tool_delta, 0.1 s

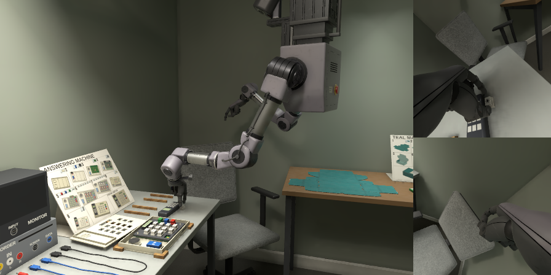R 179 174 2008, 0 100 0, -83 0 56, 0, tips 33 78 94, 26 110 121, 5 40 64, -11 37 59, -27 36 54. L -121 508 1410, 0 100 0, -15 0 -99, 15, tips 15 -26 125, 22 -68 126, 5 -44 74, -11 -40 66, -27 -38 60. Base. Camera 543, 0 14 99, 100 1 0

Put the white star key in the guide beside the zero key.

Rt500500500i500500500m500500500r500500500l500500500 L500500510500500500500t500499499i500500500m500500499r500500500l500500499 B500500500
